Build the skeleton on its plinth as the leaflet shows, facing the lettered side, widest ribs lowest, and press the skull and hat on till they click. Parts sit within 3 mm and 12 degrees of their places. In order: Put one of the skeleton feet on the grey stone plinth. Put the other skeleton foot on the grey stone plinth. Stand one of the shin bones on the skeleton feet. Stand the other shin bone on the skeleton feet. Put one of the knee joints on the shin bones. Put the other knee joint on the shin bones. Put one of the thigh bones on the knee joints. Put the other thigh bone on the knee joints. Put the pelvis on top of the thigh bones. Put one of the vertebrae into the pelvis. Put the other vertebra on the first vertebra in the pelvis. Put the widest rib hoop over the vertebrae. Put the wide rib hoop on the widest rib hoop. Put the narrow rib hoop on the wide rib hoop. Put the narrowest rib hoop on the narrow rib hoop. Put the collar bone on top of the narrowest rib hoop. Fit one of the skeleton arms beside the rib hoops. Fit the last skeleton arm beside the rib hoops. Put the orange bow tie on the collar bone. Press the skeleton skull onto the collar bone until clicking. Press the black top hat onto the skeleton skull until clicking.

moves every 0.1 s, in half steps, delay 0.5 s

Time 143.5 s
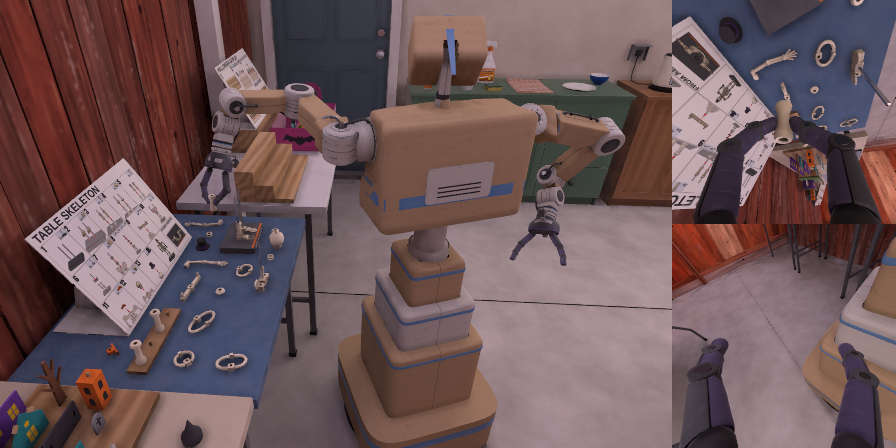C532 R658706529464550421420526554126t500426646i500574647e707623575 L406661550479588458591501458009t500513645i500487646e471598587

L519504561
L513520536502498499500
L505526516
L501522502
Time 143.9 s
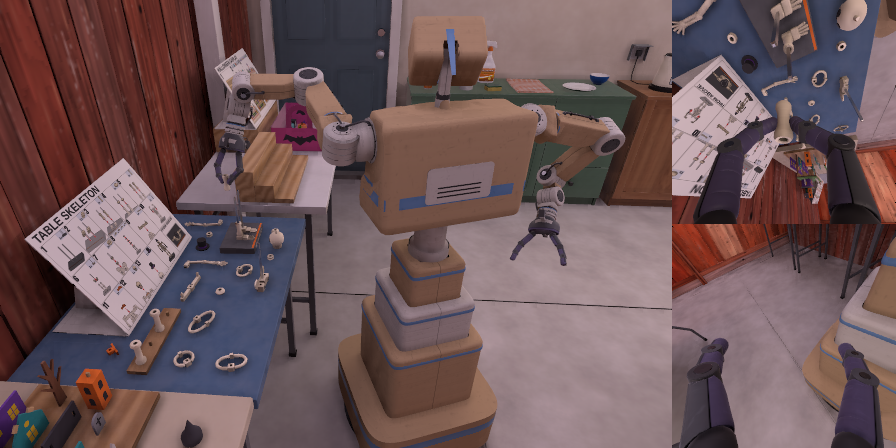C532 R658706529464550421420526554126t500426646i500574647e707623575 L412654571480588458591502459009t500513645i500487646e479587588

L501516497
L501510497
hold
hold
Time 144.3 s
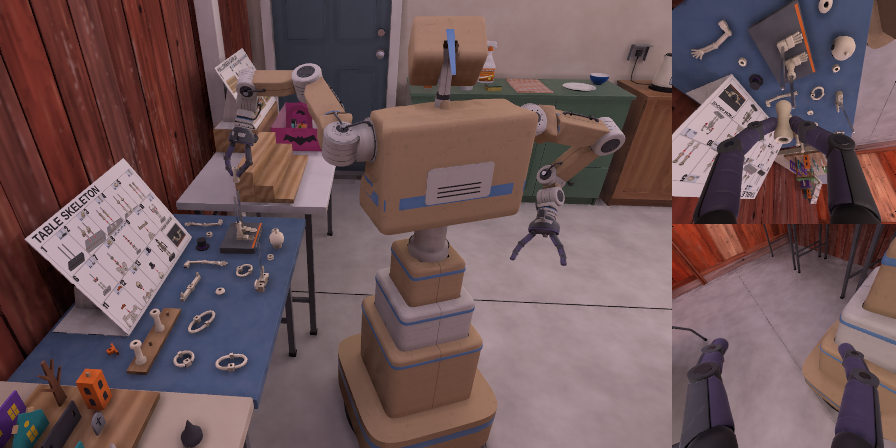C532 R658706530464550421420526554126t500426646i500574647e707623575 L417656584480588458592502460009t500513645i500487646e479584587

hold
hold
L498498497
hold
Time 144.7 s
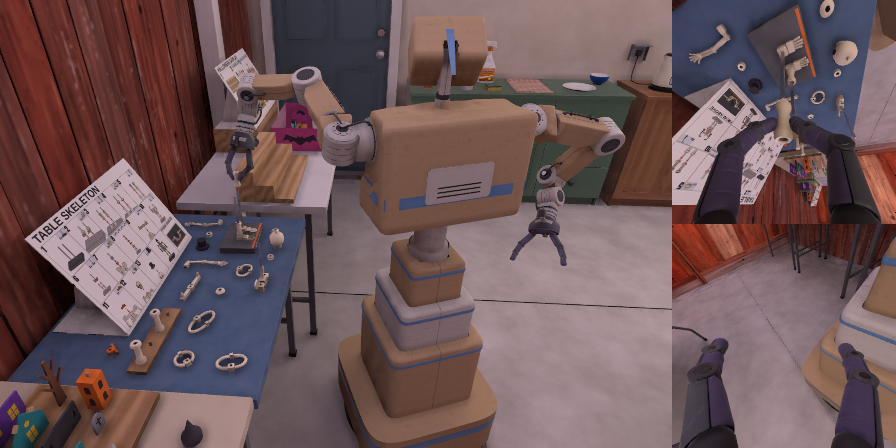C532 R658706529464550421420526554126t500426646i500574647e707623575 L417660584480589458592501460009t500513645i500487646e479587588

L498500497
L498500497
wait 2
L498504497
L500508496498500501500
L500508496
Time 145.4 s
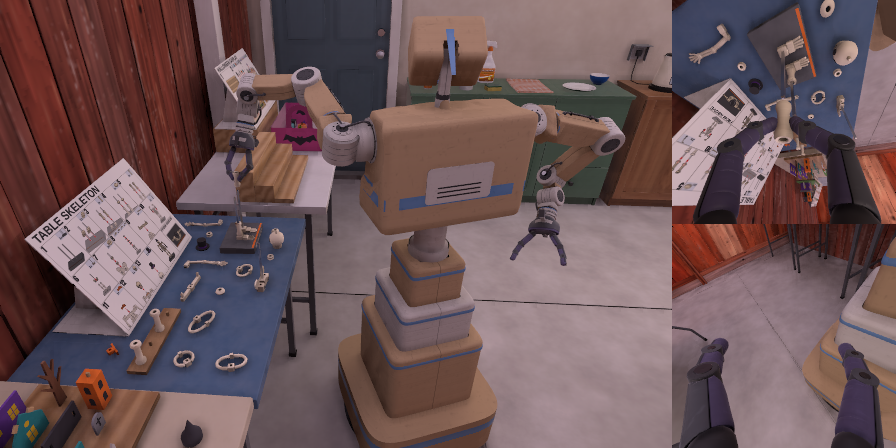C532 R658706529464550421420526554126t500426646i500574647e707623575 L416660584480589458592502460009t500513645i500487646e479587588

L501506497
L501504497
L499502498
L499502498
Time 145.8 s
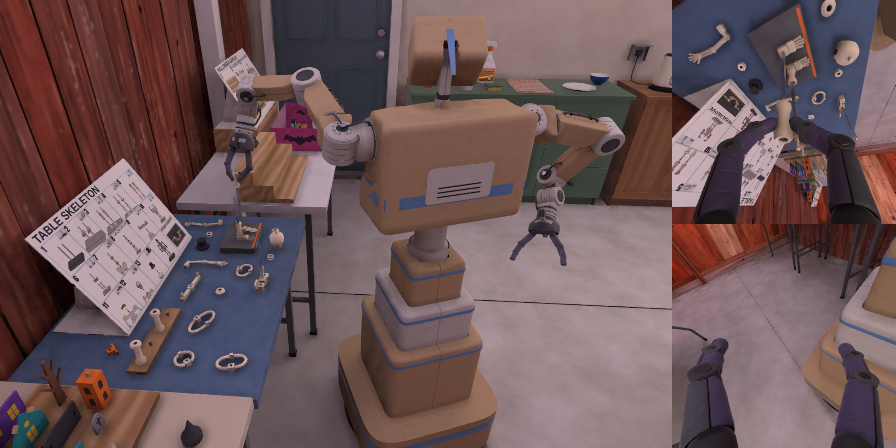C532 R658706529464550421420526554126t500426646i500574647e707623575 L416661584480588458592502460009t500513645i500487646e479588588

L500504496
L500506496
L499506498
L499506498
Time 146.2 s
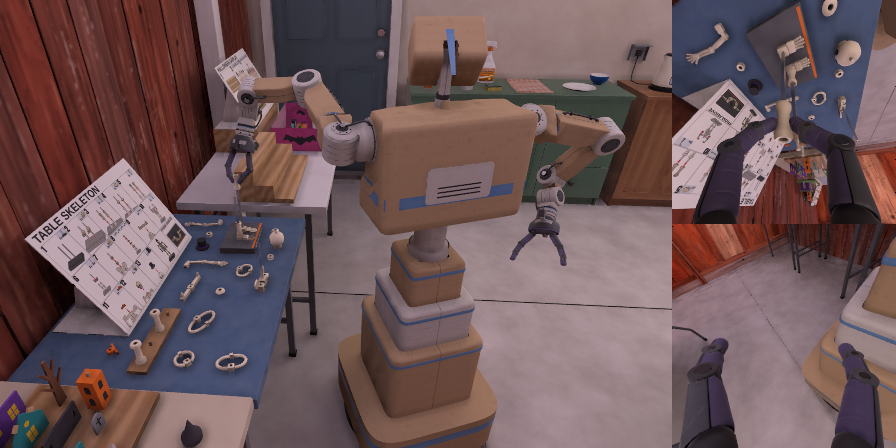C532 R658706529464550421420526554126t500426646i500574647e707623575 L416662584480588458592502460009t500513645i500487646e479589589

L498504497
hold
L501500497
hold
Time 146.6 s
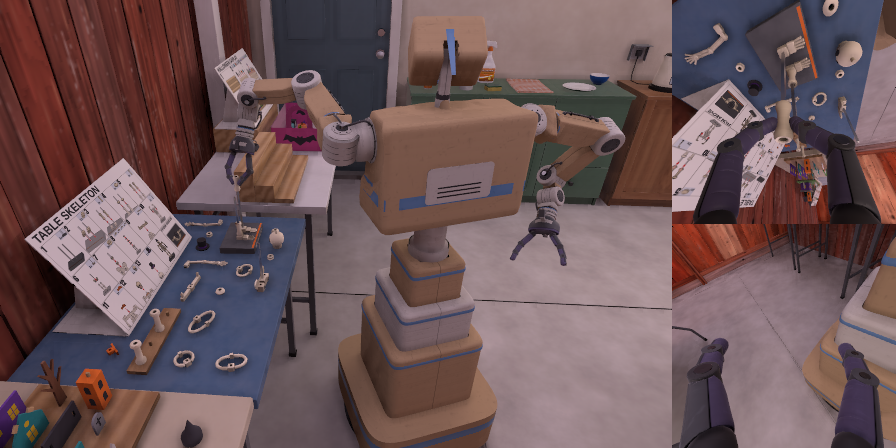C532 R658706529464550421420526554126t500426646i500574647e707623575 L416664583480588457592502460009t500513645i500487646e479589589

hold
L499516498501500502500
L502534499
L501550497503500501500
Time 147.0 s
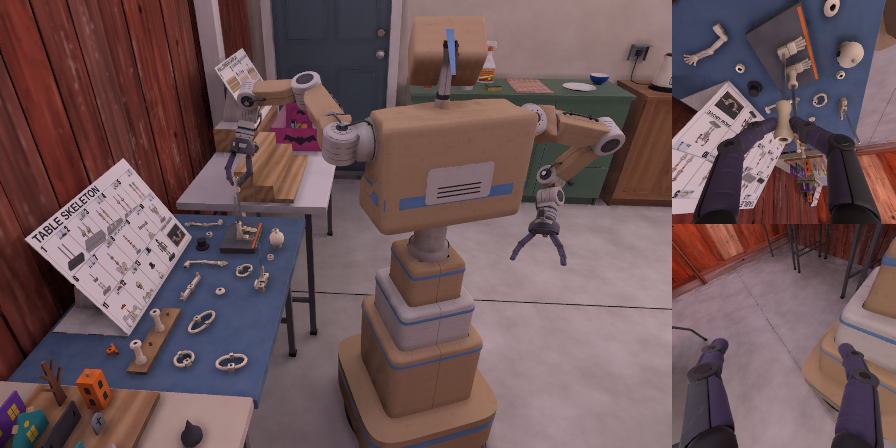C532 R658706529464550421420526554126t500426646i500574647e707623575 L416665583480588458592502460009t500513645i500487646e478590589

L501558497
L501564497
L499564498
L499562498
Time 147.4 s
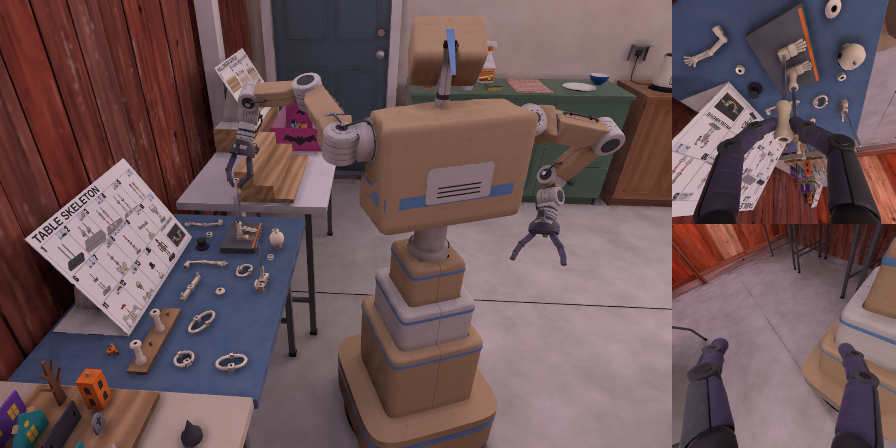C532 R658706529464550421420526554126t500426646i500574647e707623575 L416667584479588458592502460009t500513645i500487646e479591589

L500560500
L502560499
L499552498
L499538498e491518496
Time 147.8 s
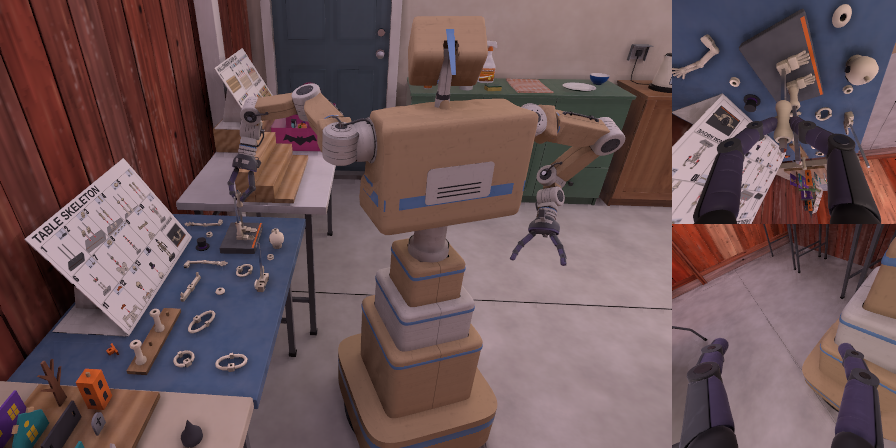C532 R658706529464550421420526554126t500426646i500574647e707623575 L416681584479589458592503460009t500513645i500487646e478600591

L501526497
L501514497
L499510498
hold
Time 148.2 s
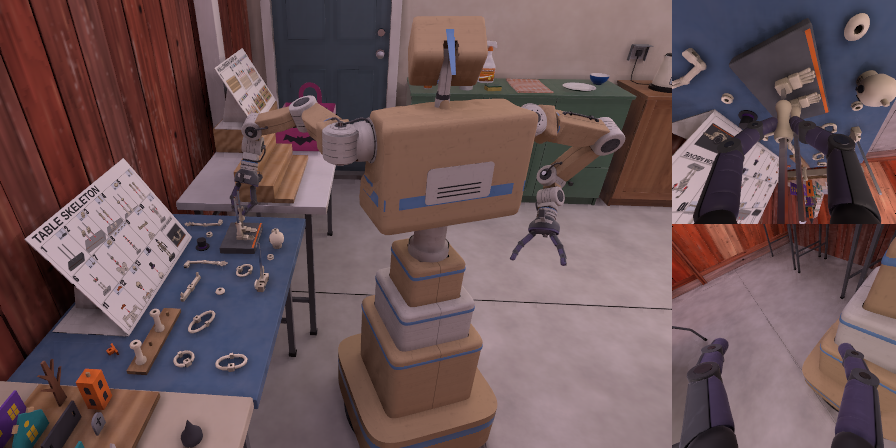C532 R658706529464550421420526554126t500426646i500574647e707623575 L417695584479589458592503460009t500513645i500487646e476609590

hold
hold
Lt500494498i500510497
Lt500500499i500501500
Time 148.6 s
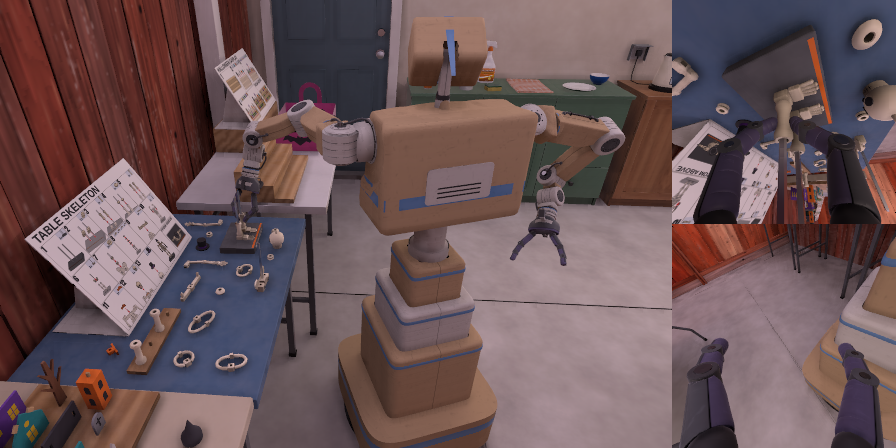C532 R658706529464550421420526554126t500426646i500574647e707623575 L416700584479589459592503460009t500513645i500487646e475612590

Lt500502500i500498500
Lt500504500i500496500
Lt500510500i500490499
Lt500514500i500486500
Li500489500
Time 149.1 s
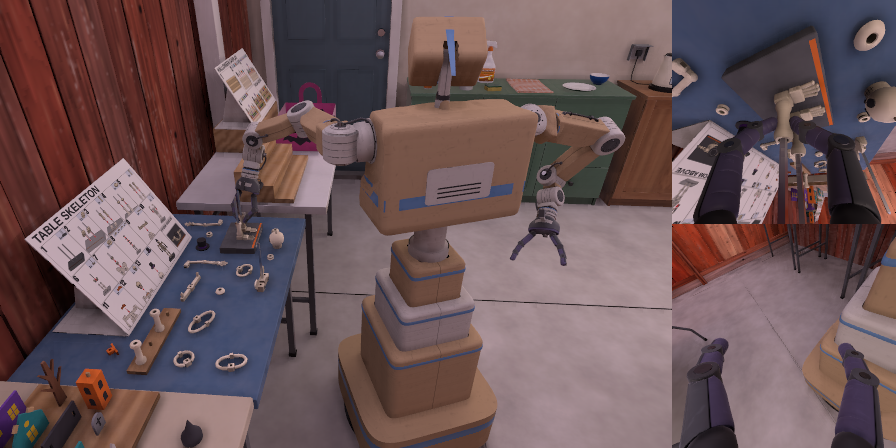C532 R658706529464550421420526554126t500426646i500574647e707623575 L416701584479589459592503460011t500513646i500486647e475612589

hold
hold
hold
L505498504
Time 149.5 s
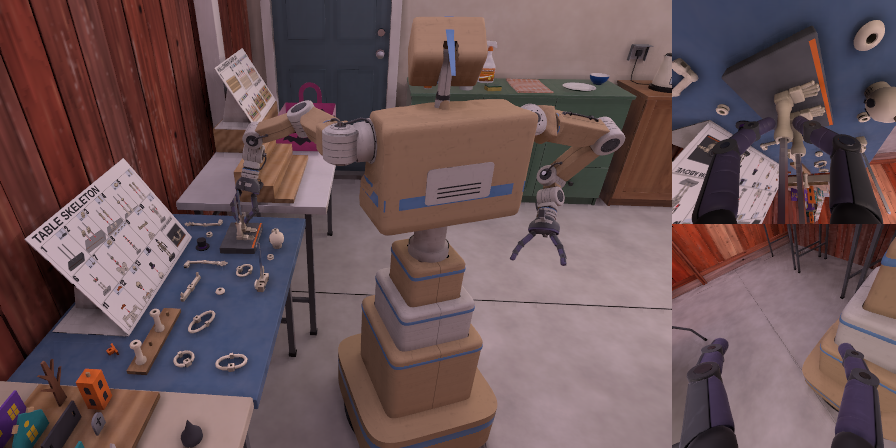C532 R658706529464550421420526554126t500426646i500574647e707623575 L416701584479589459592503460024t500521646i500480646e475612589

L511496517
L523492526502488499500
L538490526505468497500
L549490521511450495500
L558492513517438497500
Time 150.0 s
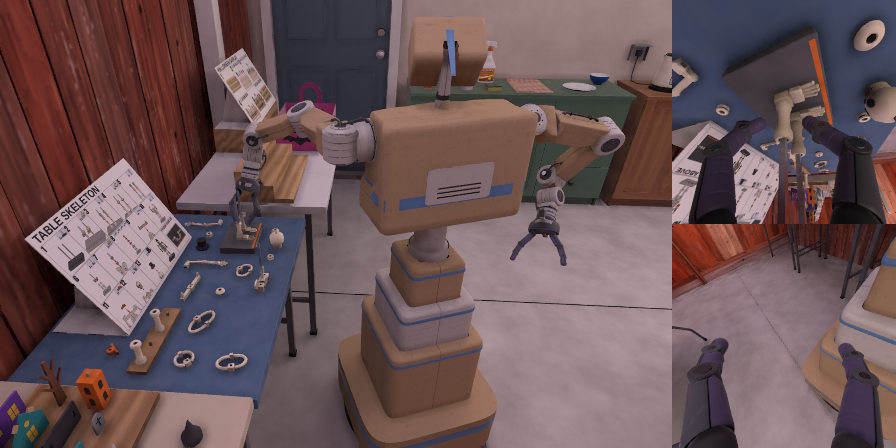C532 R658706529464550421420526554126t500426646i500574647e707623575 L416701584479589459592503460041t500529646i500471646e475612589

L563496503518432498500
L562500494518428498500
L553506490513432499500e500482500
L545510489510436501500e506496501
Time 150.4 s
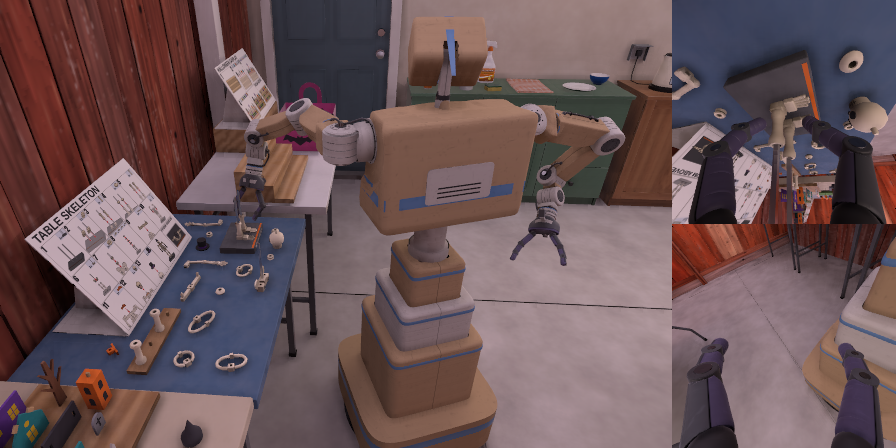C532 R658706530464550421420526554126t500426646i500574647e707623575 L422700589484589458596503471041t500529645i500471646e473610589

L533516489508448502500e509508504
L518522491506462501500e497514502
L507524496504474500500e488516496
L501520497504482500500e491518496
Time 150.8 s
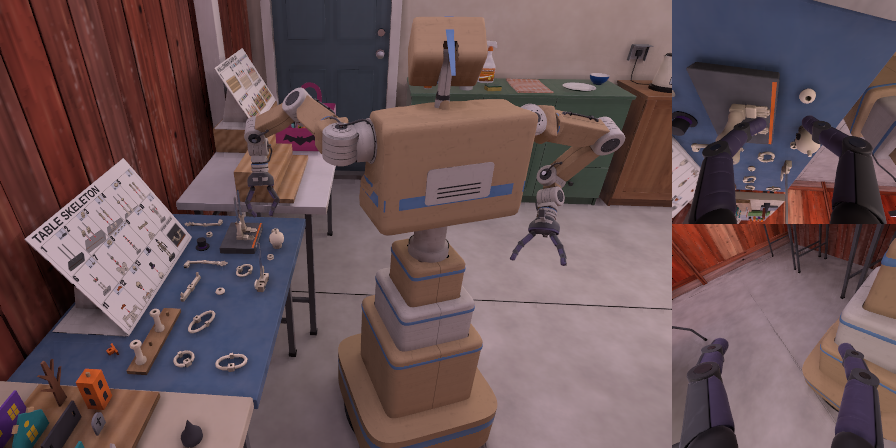C532 R658706529464550421420526554126t500426646i500574647e707623576 L437699591507595469596502528041t500529645i500471646e473601588

L499514498503488501500e494516499
L499508498e497514499
L501504497e503514501
L501502497e500506500
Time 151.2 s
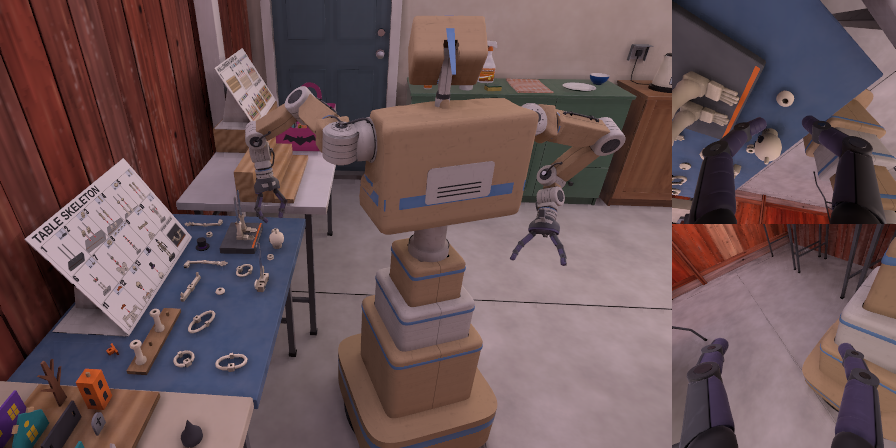C532 R658706529464550421420526554126t500426646i500574647e707623575 L443704590515596478580501560041t500529645i500471646e473603589

hold
hold
hold
L499510498501498502500
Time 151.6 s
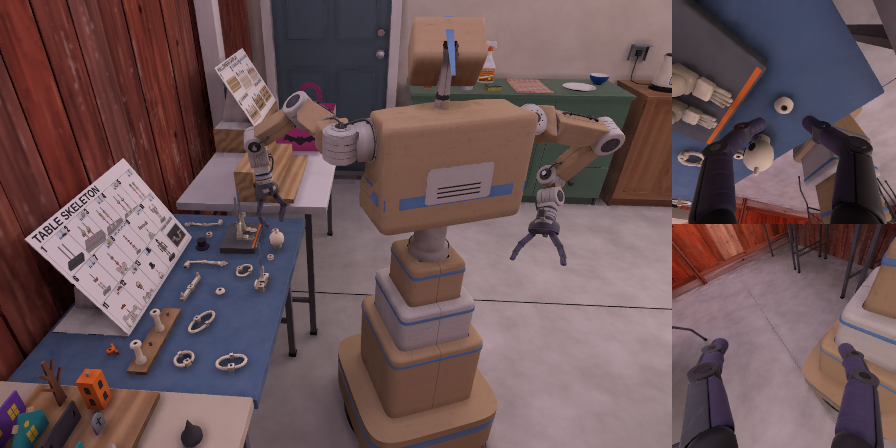C532 R658706530464550421420526554126t500426646i500574647e707623575 L443707590516597480576501565041t500529645i500471646e473606589

L499522498
L501526497
L501524497
L500522496
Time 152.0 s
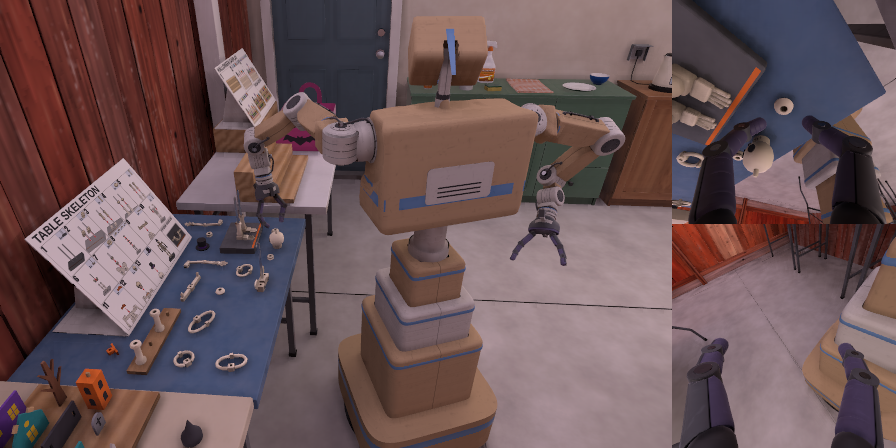C532 R658706529464550421420526554126t500426646i500574647e707623575 L443707590516597480576500565041t500529645i500471646e473606589

L499516498
L499510498e503518498
L499506498e502516499
Li500501500e503510498
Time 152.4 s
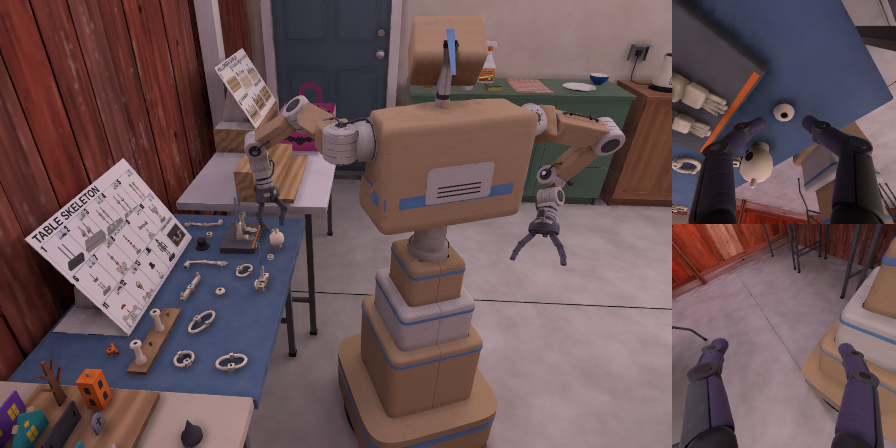C532 R658706529464550421420526554126t500426646i500574647e707623575 L443711590516597481575501566041t500529645i500471646e472609588

L499502498502500499500t500497500i500506499
Lt500493499i500511498
Lt500491498i500514497
Lt500490498i500513497
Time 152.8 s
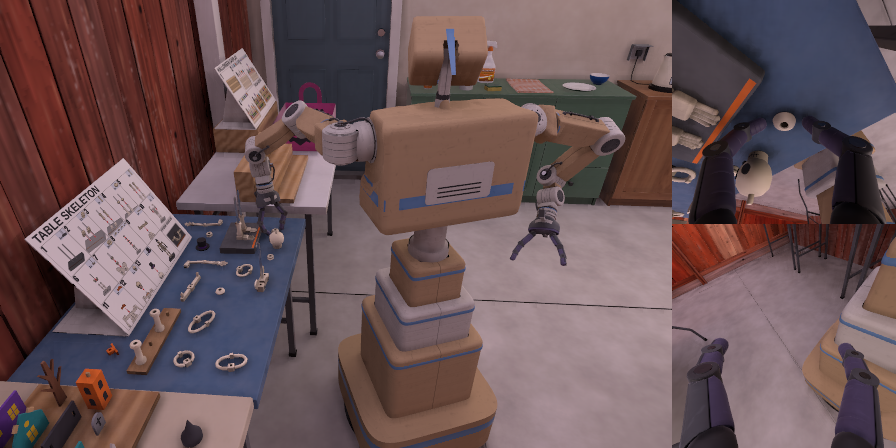C532 R658706529464550421420526554126t500426646i500574647e707623575 L443715590516597481575501566041t500529645i500472646e472613588

L501502497t500489497i500514496
L501502497t500490498
Lt500489497i500513496
hold
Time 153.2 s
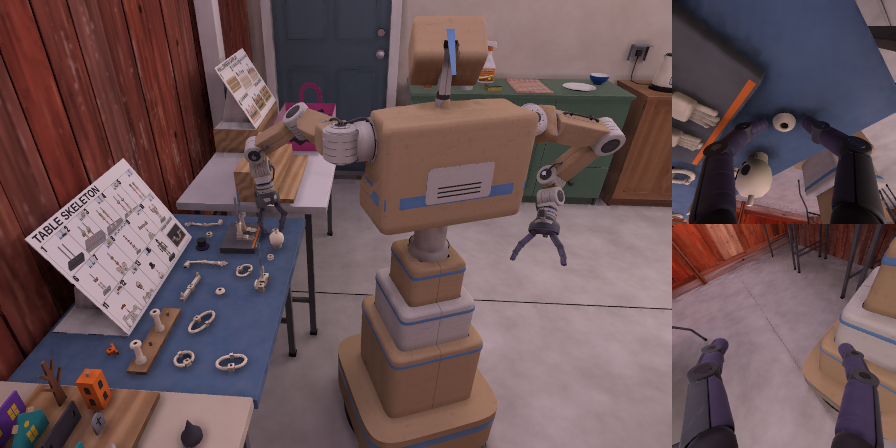C532 R658706529464550421420526554126t500426646i500574647e707623575 L443716590516597481575500566035t500527645i500476645e472614588

Li500514495
hold
hold
hold
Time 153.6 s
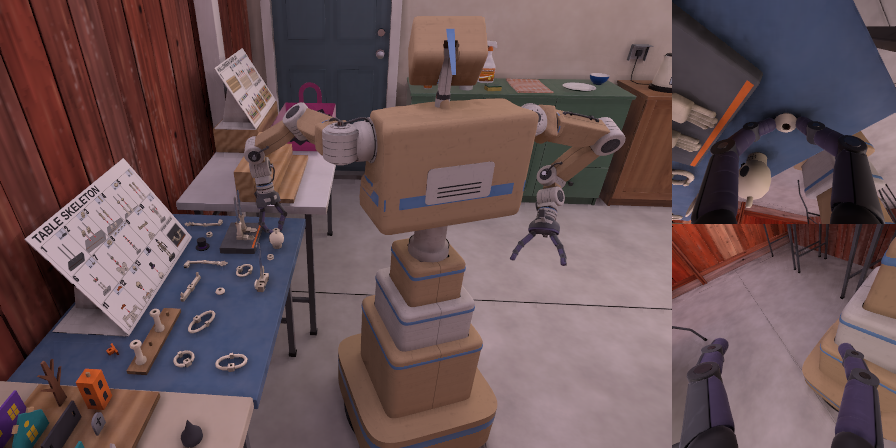C532 R658706529464550421420526554126t500426646i500574647e707623575 L443716591516597482575500566021t500521644i500483644e472614588

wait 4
L500486496
L497466495498498501500
L492440498500488500500t500491498i500511496
L484420501500474500500t500495500i500506499
L476406499499452498500t500496499i500505499
L471402495498436497500t500494498i500507498
L469400491498428497500t500493498i500510497
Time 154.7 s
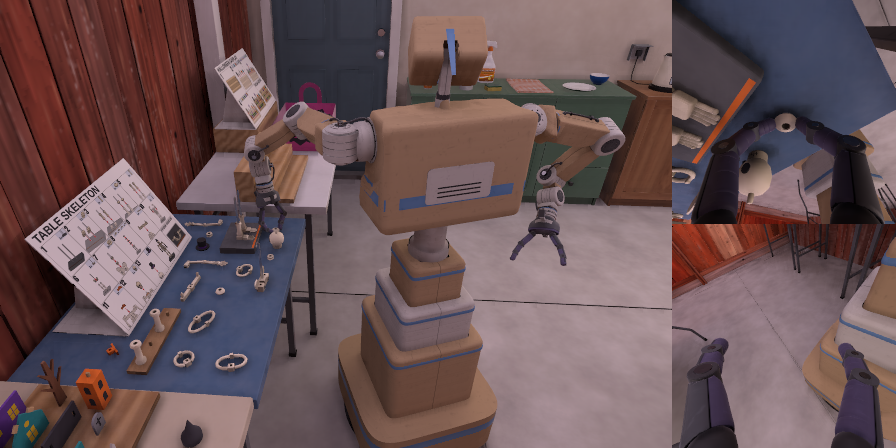C532 R658706530464550421420526554126t500426646i500574647e707623575 L443714590516597482575500566021t500521644i500483644e472613588

L468404487498424497500t500492498i500512496
L468414480500424496500t500491497i500514495
L470422471500426496500t500489496i500515494e465430444
L470430467499426498500
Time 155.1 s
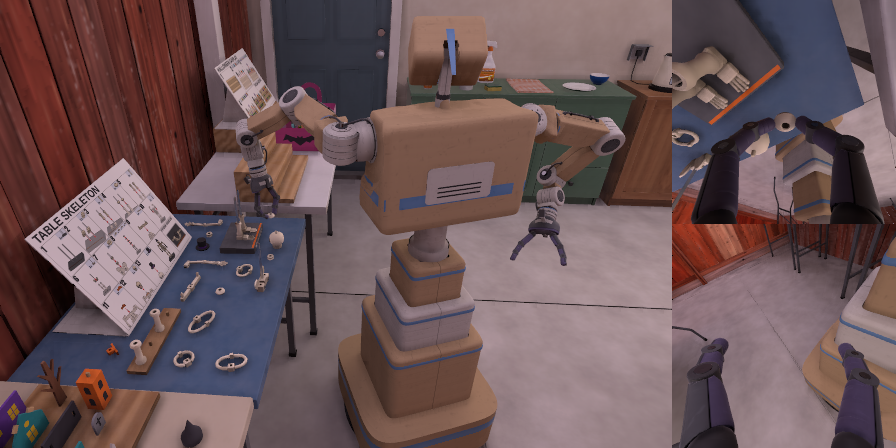C532 R658706529464550421420526554126t500426646i500574647e707623575 L439696591520597486555500584022t500521645i500482645e470601587

L467436462498424501500t500488496i500517494
L465448458498424501500
L460460454497424502500
L458478460497430502500
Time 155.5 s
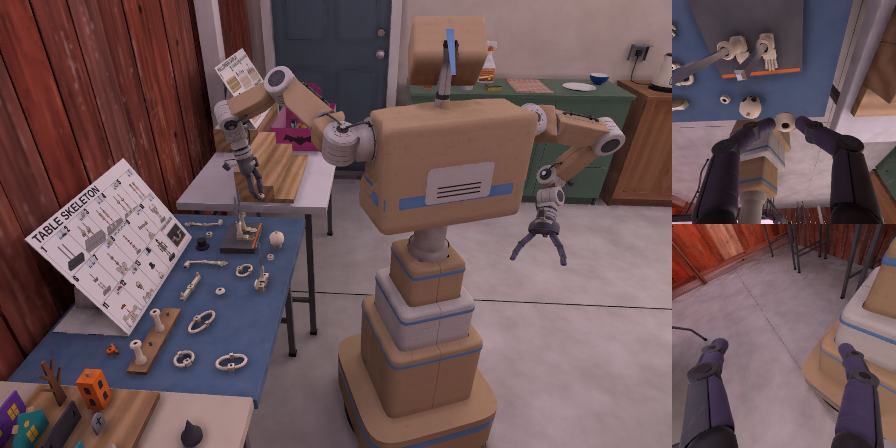C532 R658706529464550421420526554126t500426646i500574647e707623575 L432676588527596500501500600021t500521645i500483645e461584578

L463496467497438502500
L471506476497450502500
L483508487499464503500
L493508493501476502500t500490497i500514495
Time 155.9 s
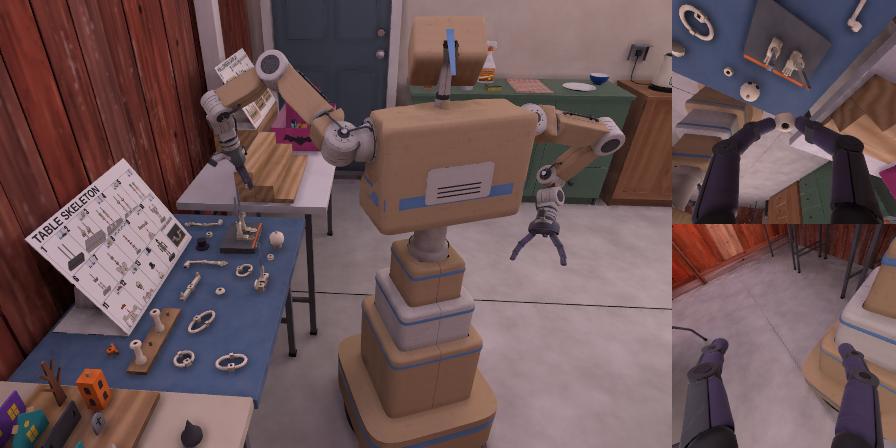C532 R658706529464550421420526554126t500426646i500574647e707623575 L423663578521597515439501579021t500520645i500483645e457569565

L498508497500482500500t500494498i500508497
L501506497498488501500t500495499i500506498
L501504497498494501500t500495499
hold
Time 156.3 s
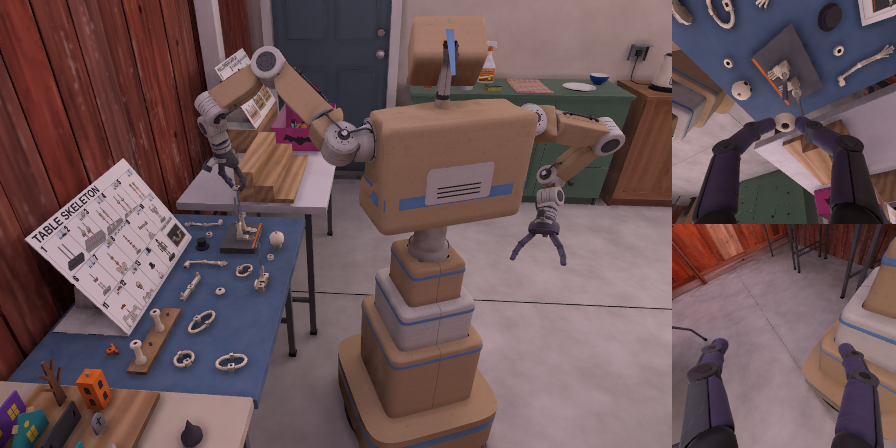C532 R657706529464550421420526554126t500426646i500574647e707623575 L416664574514597520415501553021t500520645i500483645e456567561

hold
hold
hold
L502498499
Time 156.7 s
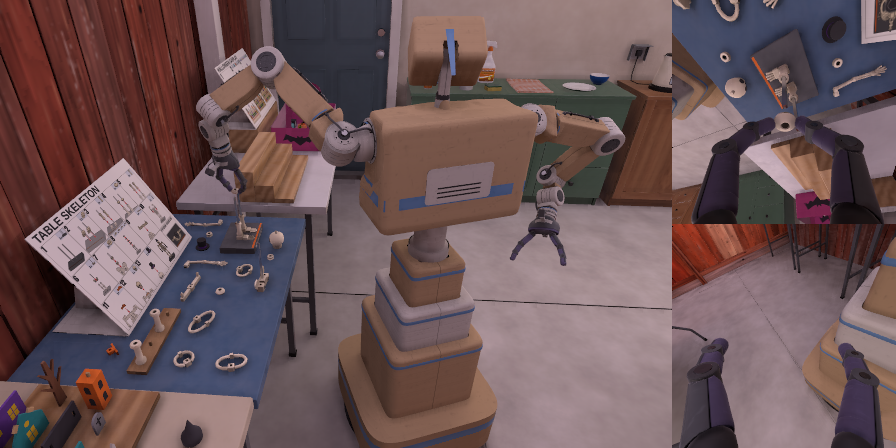C532 R657706529464550421420526554126t500426646i500574647e707623575 L415666573510597521409501542022t500521646i500482645e456567561

hold
L502498499
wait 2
L497498492502500499500
L495500484503500501500
L494502487
L497504492
L500504496
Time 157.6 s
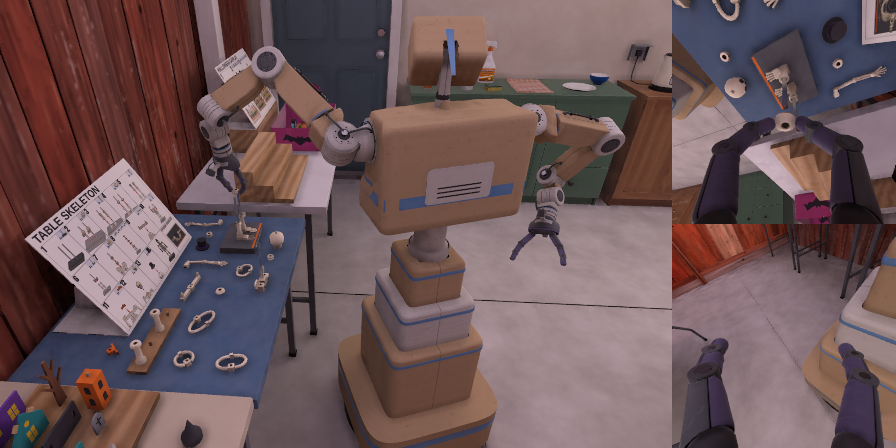C532 R658706529464550421420526554126t500426646i500574647e707623575 L416666573510597521409501541022t500521646i500482645e456567562

L501504497
L500504500
L501504497
L501504497
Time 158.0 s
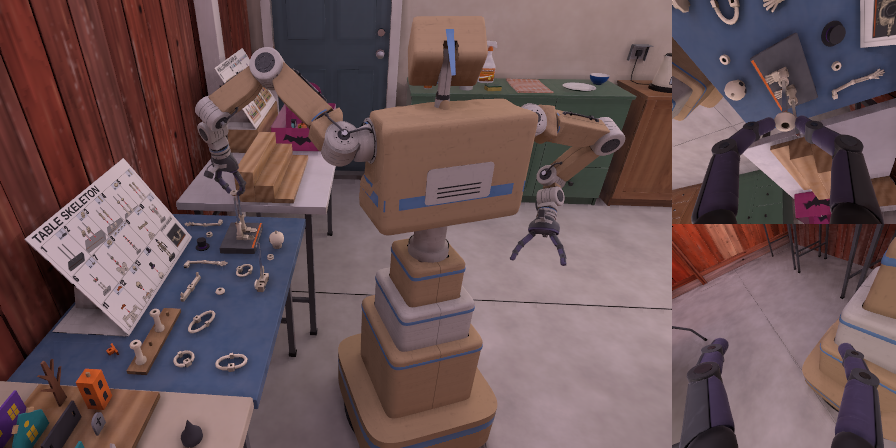C532 R658706529464550421420526554126t500426646i500574647e707623575 L415666571510597522409500542022t500521646i500482645e455568561

L501506497
L500506500
L500504500
hold
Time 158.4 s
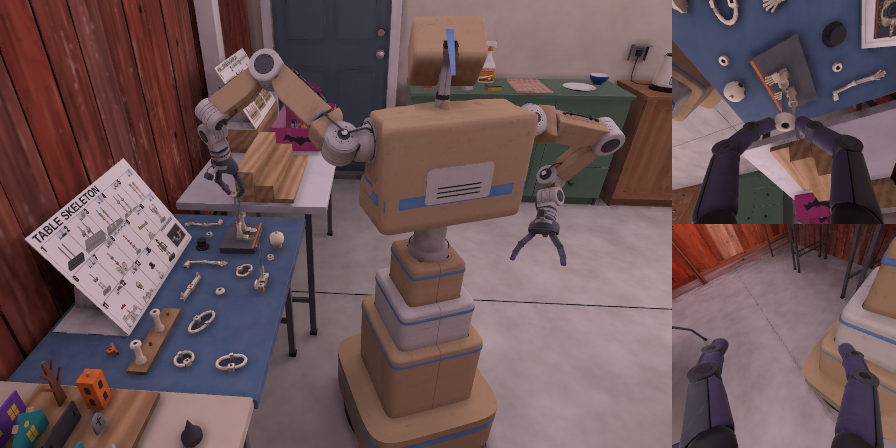C532 R658706529464550421420526554126t500426646i500574647e707623575 L414668571510597522409500542022t500521646i500482645e454569561

L501498497
hold
hold
L501510497
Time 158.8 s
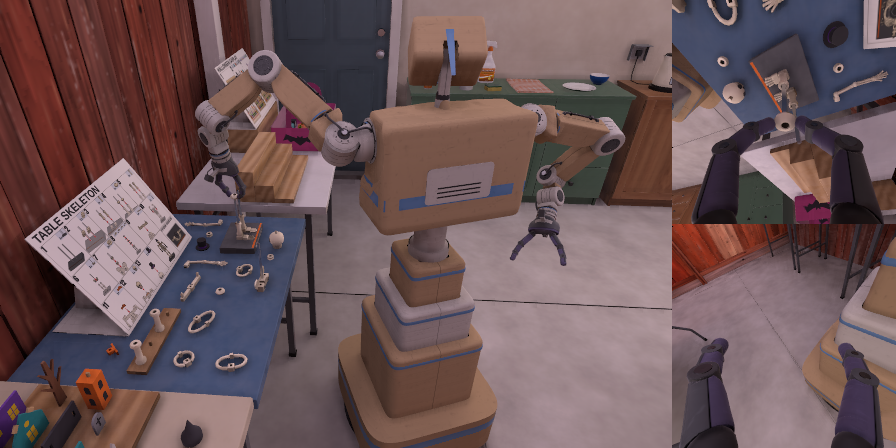C532 R658706529464550421420526554126t500426646i500574647e707623575 L414670571510597522409500542022t500521646i500482645e453570561

L501526497
L501542497
L499550498e481530500
L501552497e480532498
L502550496t500494498i500507498e483534503
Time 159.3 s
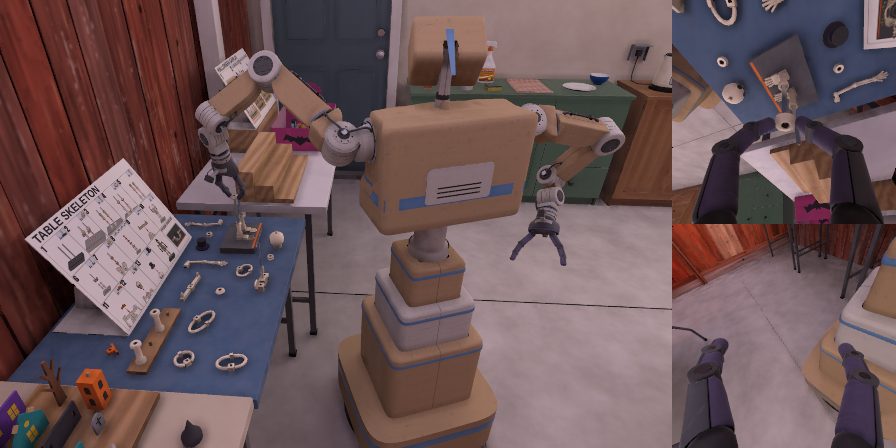C532 R658706529464550421420526554126t500426646i500574647e707623575 L414670571510597522409500542022t500521646i500482645e453570561

L502542499t500492497i500509497e487532506
L499534498t500494498i500507498e489530505
L499526498t500495498
L502518499
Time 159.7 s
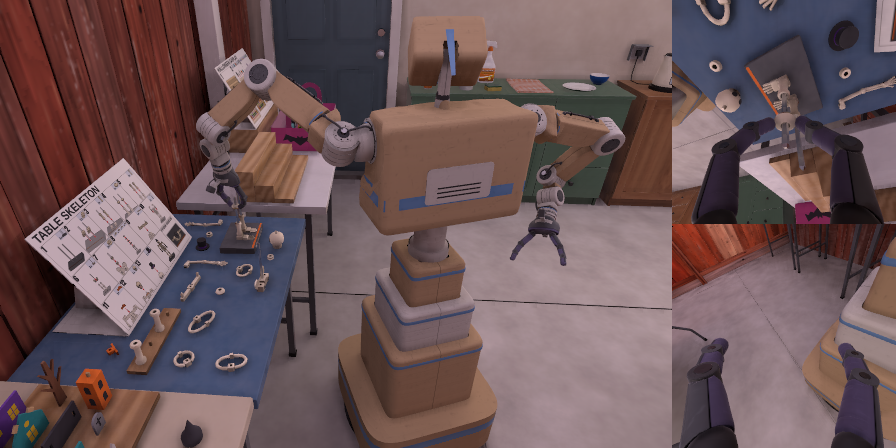C532 R658706529464550421420526554126t500426646i500574647e707623575 L414680571510597522409500542022t500521646i500482645e450575562

L502510499
L501506497
hold
L502500499
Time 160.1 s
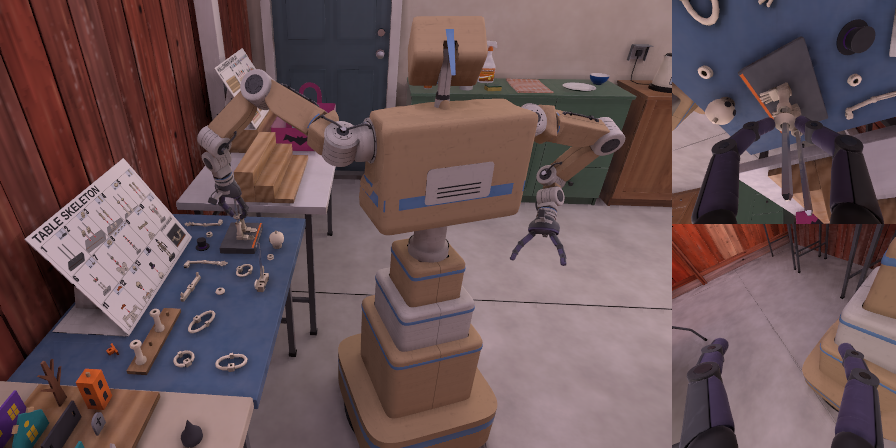C532 R658706529464550421420526554126t500426646i500574647e707623575 L414690571510597522409500542022t500520646i500482646e447582562

L502498499
hold
Lt500496499i500505498
Lt500499500i500502500
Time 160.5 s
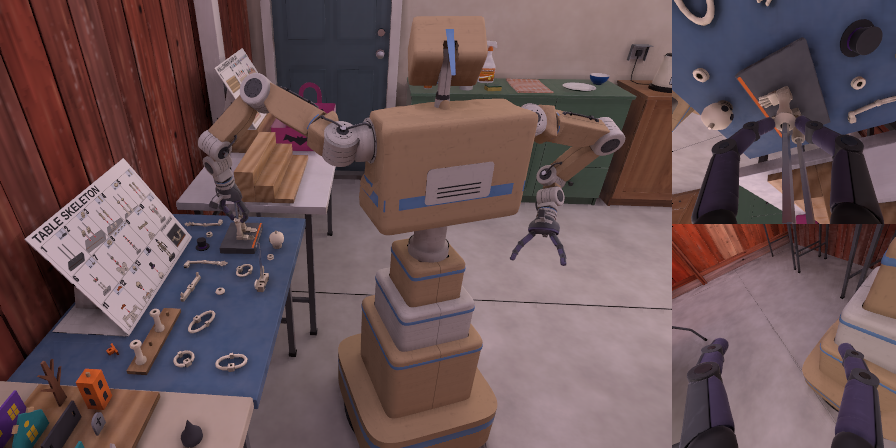C532 R658706529464550421420526554126t500426646i500574647e707623575 L414692571510597522409500542022t500521645i500482646e446585563

Lt500501500i500499500
Lt500503500i500497500
Lt500504500i500496500
hold
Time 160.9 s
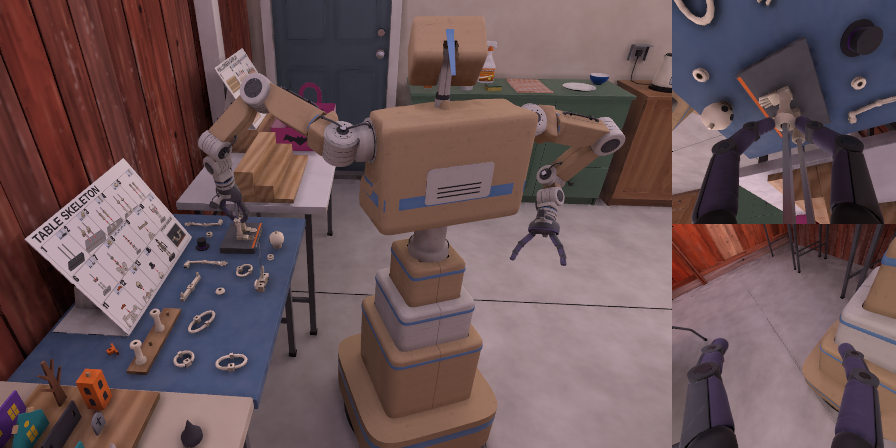C532 R658706529464550421420526554126t500426646i500574647e707623575 L415692571510597522409500541022t500521645i500482646e446585563

Lt500501500i500496500
hold
L501496497t500501500i500497500
L495488489502502499500
L491478478502506499500
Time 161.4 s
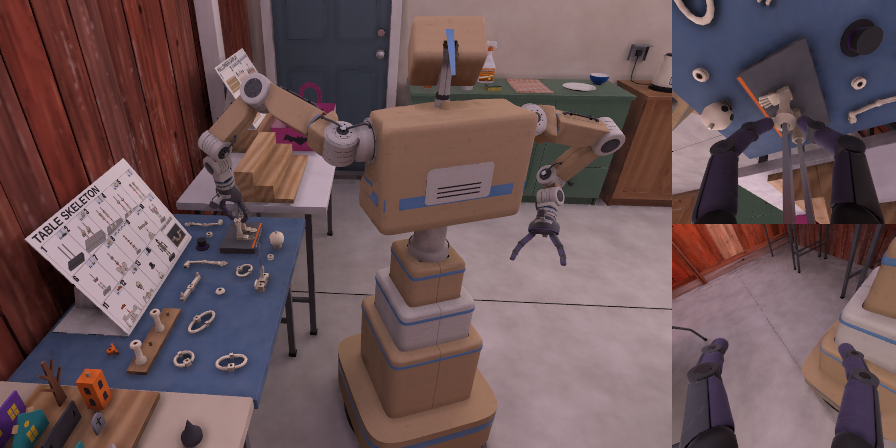C532 R657706529464550421420526554126t500426646i500574647e707623575 L415692571510597522409500542029t500525646i500479646e446585563

L489472460502524499500
L486472443502546499500
L485486427502562496500
L490504416502570496500
L494520414502572496500
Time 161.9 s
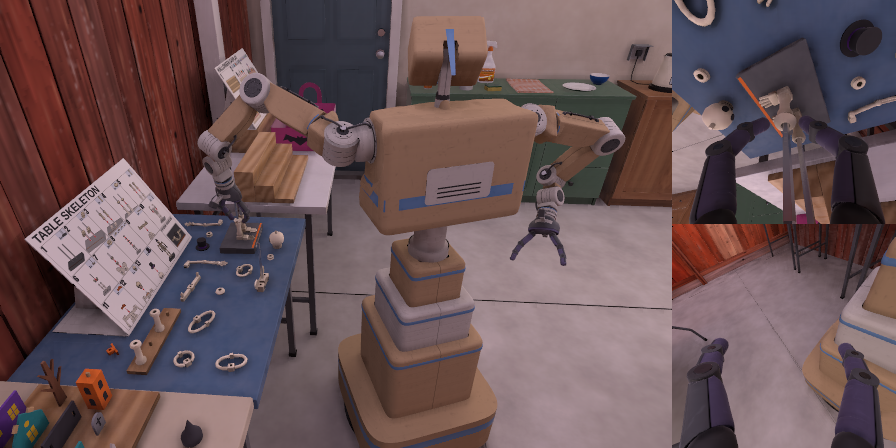C532 R658706529464550421420526554126t500426646i500574647e707623575 L414691570510597523409500542034t500526646i500475646e446585562

L497528417502572496500
L500532417502574496500
L502532421501574494500e481542474
L502532421500574496500e487536480
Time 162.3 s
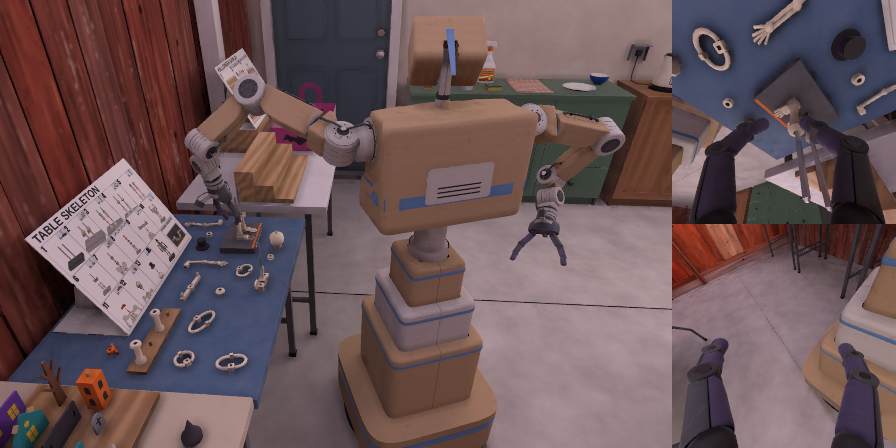C532 R658706529464550421420526554126t500426646i500574647e707623575 L411687559518596519427500568035t500526646i500475646e441586556

L500530417500574496500e493544488
L499526416499574494500
L500522417497574495500
L499516427497568495500e506534513
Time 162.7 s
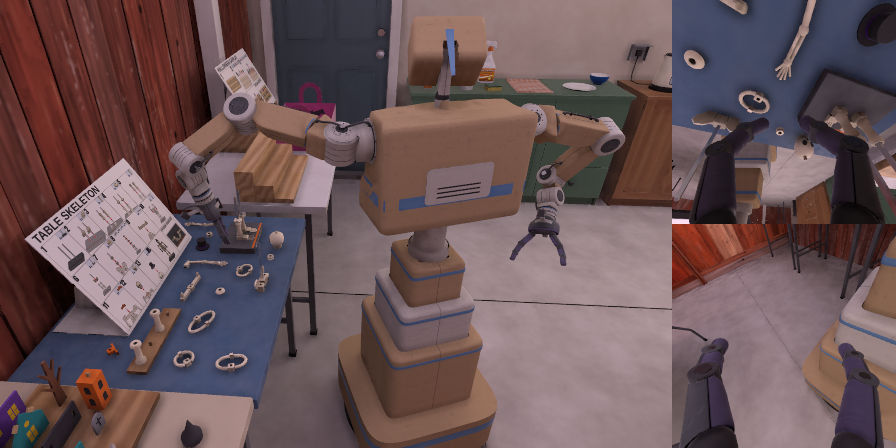C532 R657706529464550421420526554126t500426646i500574647e707623575 L411694538530595506480500598035t500526646i500475646e434599547

L499514437498560497500e507528515
L500514455498546497500e510526515
L502514473497534499500
L501512490497524499500
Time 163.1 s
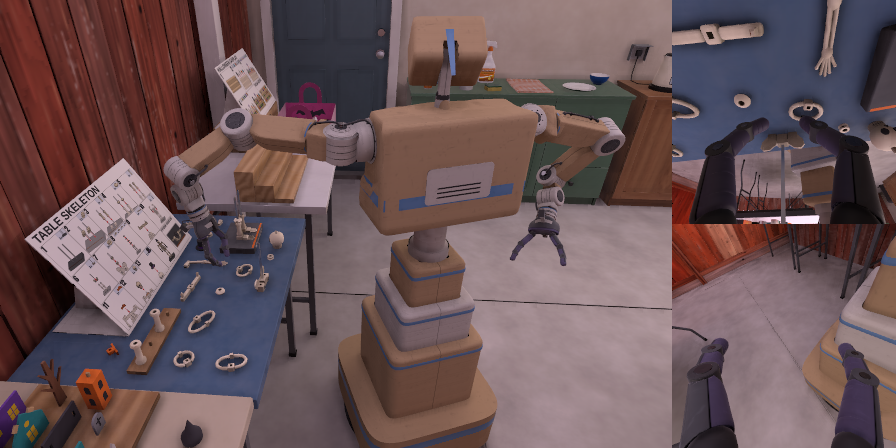C532 R657706529464550421420526554126t500426646i500574647e707623575 L412700522533594490529501596035t500526646i500475646e433606545

L501508494497516499500
L501506497500510500500
L502504499
L502502499500502500500
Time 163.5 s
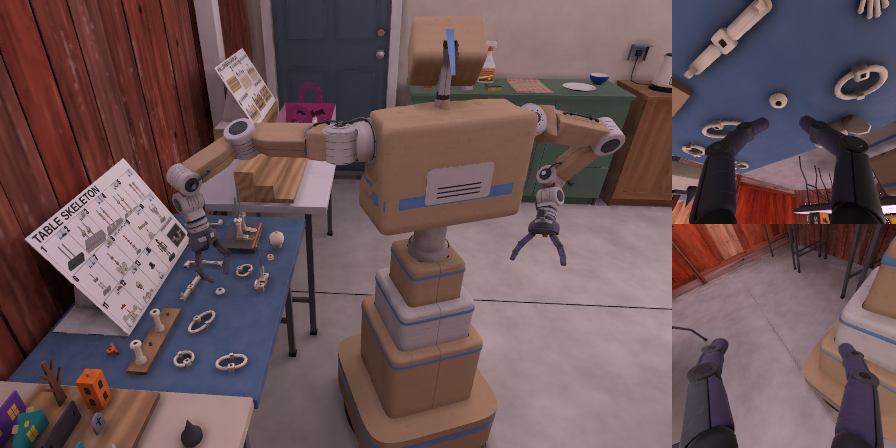C532 R657706529464550421420526554126t500426646i500574647e707623575 L412705507527593473570500572035t500526646i500475646e435615548

hold
hold
L502510499501500502500t500503500i500497500
L502522499
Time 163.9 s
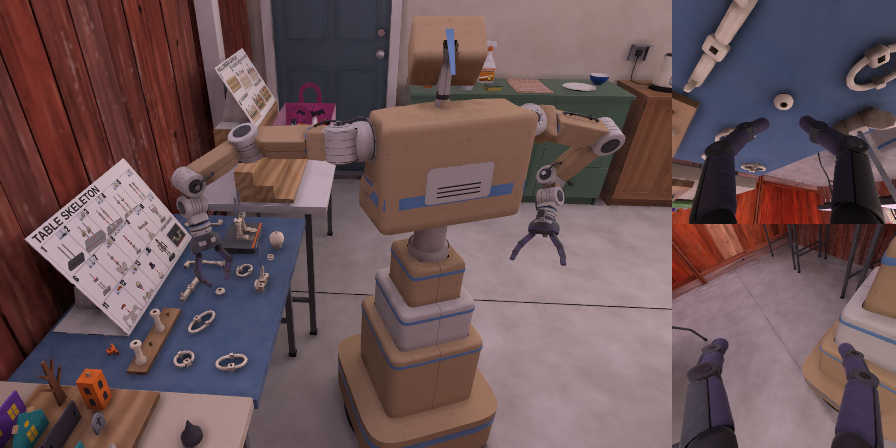C532 R657706529464550421420526554126t500426646i500574647e707623575 L412707506524592470577501563035t500526646i500475646e436617550

L502526499
L501526497
L500520500
L500514500
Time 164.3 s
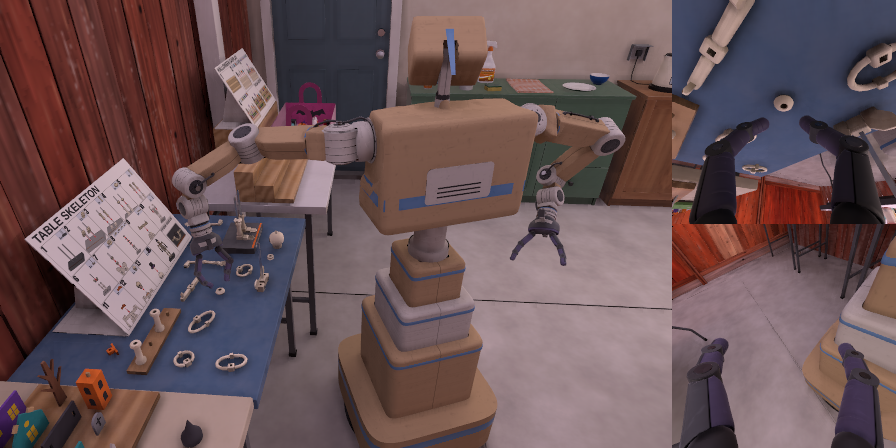C532 R657706529464550421420526554126t500426646i500574647e707623575 L412707506524592469578501563035t500526646i500475646e436618550

L502510499
L502506499
L501504497i500500501
Li500500501
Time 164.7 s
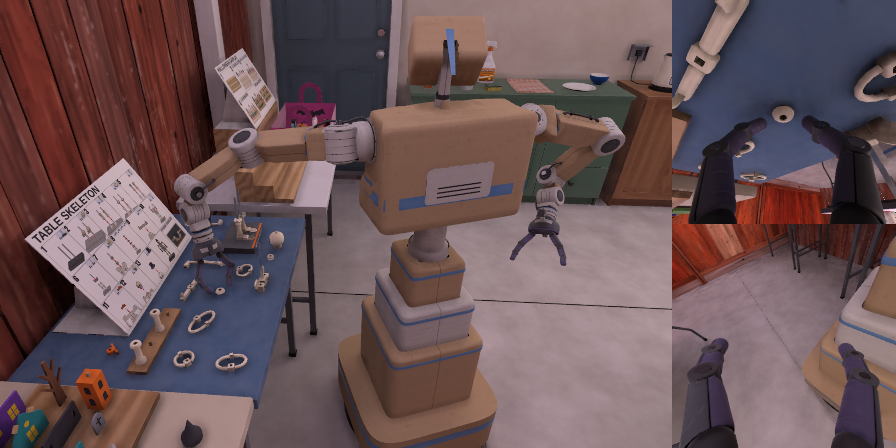C532 R657706529464550421420526554126t500426646i500574647e707623575 L412713506524592470578501563040t500529646i500472646e436621549

Lt500498500i500503500
Lt500494499i500508498
Lt500491498i500512497
L499504498t500487497i500517495
